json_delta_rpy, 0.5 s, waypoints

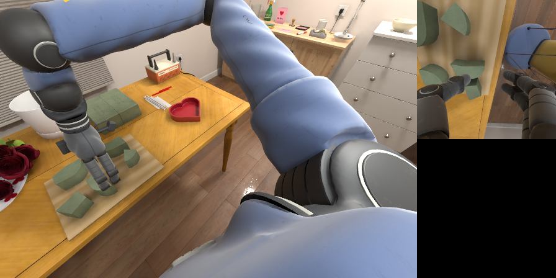R 515 63 901, -7 17 -98, -97 -23 3, 67, tips 0 -45 176, 15 44 178, -15 44 178. Camera 119 -51 1343, 53 -40 -75, -60 -80 0

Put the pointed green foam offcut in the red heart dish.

{"arm": {"position": {"x": 15.2, "y": 115.2, "z": -40.7}, "rotation": {"roll": -10.0, "pitch": -4.1, "yaw": 20.3}, "thumb": {"thumb_x": 0.0, "thumb_y": 0.2, "thumb_z": -0.1}, "index": {"index_x": 0.0, "index_y": 0.0, "index_z": -0.2}, "middle": {"middle_x": 0.0, "middle_y": 0.0, "middle_z": -0.2}}}
